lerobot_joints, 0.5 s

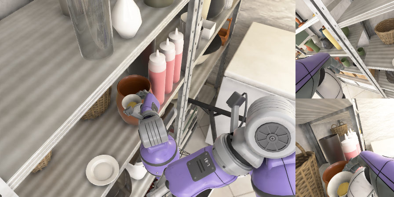R joints 83 7 7 105 -83 -112 72, 430 -459 1321, 46 -64 -62, -77 -63 9, 59, tips 15 10 124, 23 86 126, 6 83 125, -10 42 56. L joints 163 -6 -71 38 87 -114 45, 418 -49 1529, 0 0 -100, -100 0 0, 96, tips 15 12 123, 21 -106 124, 4 -106 125, -13 -107 122. Torso joints 484. Camera 529 129 2024, -16 -64 -75, -97 26 -1
{"right_j1.pos": 83.0, "right_j2.pos": 7.2, "right_j3.pos": 6.7, "right_j4.pos": 105.1, "right_j5.pos": -82.5, "right_j6.pos": -112.3, "right_j7.pos": 71.9, "right_grip.pos": 62, "right_thumb_x.pos": 15.0, "right_thumb_y.pos": 10.0, "right_thumb_z.pos": 124.4, "right_index_x.pos": 23.2, "right_index_y.pos": 85.9, "right_index_z.pos": 125.6, "right_middle_x.pos": 6.4, "right_middle_y.pos": 82.8, "right_middle_z.pos": 125.5, "right_ring_x.pos": -10.2, "right_ring_y.pos": 42.0, "right_ring_z.pos": 55.9, "left_j1.pos": 163.0, "left_j2.pos": -5.8, "left_j3.pos": -70.5, "left_j4.pos": 37.5, "left_j5.pos": 86.6, "left_j6.pos": -114.0, "left_j7.pos": 45.5, "left_grip.pos": 100, "left_thumb_x.pos": 15.0, "left_thumb_y.pos": 12.0, "left_thumb_z.pos": 123.1, "left_index_x.pos": 21.1, "left_index_y.pos": -105.7, "left_index_z.pos": 124.2, "left_middle_x.pos": 4.0, "left_middle_y.pos": -106.2, "left_middle_z.pos": 125.3, "left_ring_x.pos": -12.5, "left_ring_y.pos": -106.9, "left_ring_z.pos": 121.5, "t1.pos": 483.8}

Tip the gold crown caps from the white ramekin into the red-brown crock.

{"right_j1.pos": 83.9, "right_j2.pos": 7.8, "right_j3.pos": 6.7, "right_j4.pos": 104.7, "right_j5.pos": -82.8, "right_j6.pos": -112.1, "right_j7.pos": 70.1, "right_grip.pos": 46, "right_thumb_x.pos": 15.9, "right_thumb_y.pos": 23.6, "right_thumb_z.pos": 123.4, "right_index_x.pos": 22.7, "right_index_y.pos": 79.4, "right_index_z.pos": 125.5, "right_middle_x.pos": 6.4, "right_middle_y.pos": 75.7, "right_middle_z.pos": 124.5, "right_ring_x.pos": -10.2, "right_ring_y.pos": 42.0, "right_ring_z.pos": 55.8, "left_j1.pos": 163.0, "left_j2.pos": -5.8, "left_j3.pos": -70.5, "left_j4.pos": 37.6, "left_j5.pos": 86.6, "left_j6.pos": -114.1, "left_j7.pos": 45.5, "left_grip.pos": 100, "left_thumb_x.pos": 15.0, "left_thumb_y.pos": 12.0, "left_thumb_z.pos": 123.1, "left_index_x.pos": 21.1, "left_index_y.pos": -105.7, "left_index_z.pos": 124.2, "left_middle_x.pos": 4.0, "left_middle_y.pos": -106.2, "left_middle_z.pos": 125.3, "left_ring_x.pos": -12.5, "left_ring_y.pos": -106.9, "left_ring_z.pos": 121.5, "t1.pos": 483.8}
